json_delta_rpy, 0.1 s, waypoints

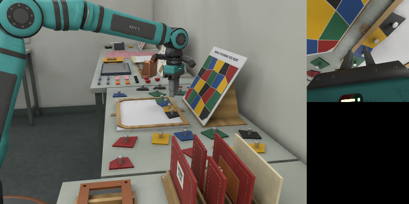R 644 467 62, 0 -1 -100, -32 -95 1, 32. Camera 744 -624 383, -16 94 -31, 99 17 -1

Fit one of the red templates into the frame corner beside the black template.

{"arm": {"position": {"x": -6.3, "y": 122.3, "z": -1.1}, "rotation": {"roll": 0.5, "pitch": -0.2, "yaw": 1.5}}}
